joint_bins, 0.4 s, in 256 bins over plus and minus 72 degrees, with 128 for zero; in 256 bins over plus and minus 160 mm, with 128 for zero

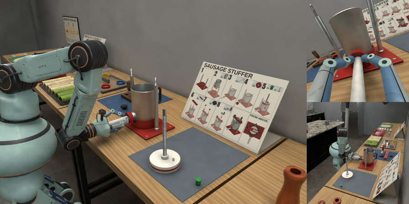R joints 62 64 138 115 108 -59, 318 -234 66, 100 -2 0, -1 -63 -77, 21, tips 0 -18 145, 18 7 145, -13 12 145. Torso joints 277. Base. Camera -178 -1087 566, 56 73 -40, 78 -62 -3

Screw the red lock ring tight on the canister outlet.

128 128 128 129 128 142 45 128 128 128 128 128 128 129 127 127 128 128 128 128
